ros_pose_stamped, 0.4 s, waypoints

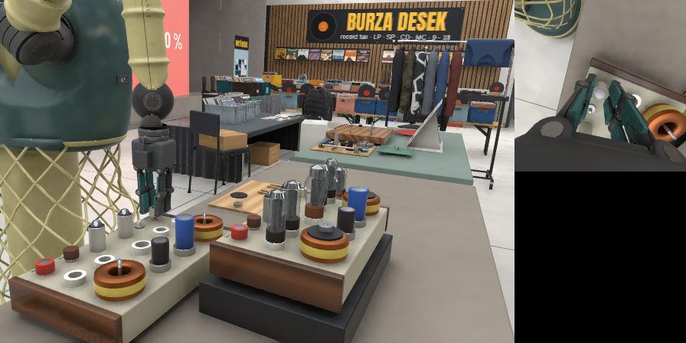R 506 -359 103, 0 0 -100, 100 -8 0, 25. Base. Camera 941 -1129 409, -25 94 -25, 96 27 4
pose: {position: {x: 0.5056, y: -0.3586, z: 0.1031}, orientation: {x: -0.734, y: -0.679, z: -0.001, w: 0.001}}
gripper: {position: 0.0245}
base: {forward: 0.0000, left: 0.0000, turn_left: 0.000}

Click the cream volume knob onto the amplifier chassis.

pose: {position: {x: 0.5052, y: -0.3587, z: 0.1021}, orientation: {x: -0.734, y: -0.679, z: -0.001, w: 0.001}}
gripper: {position: 0.0000}
base: {forward: 0.0001, left: 0.0001, turn_left: 0.000}
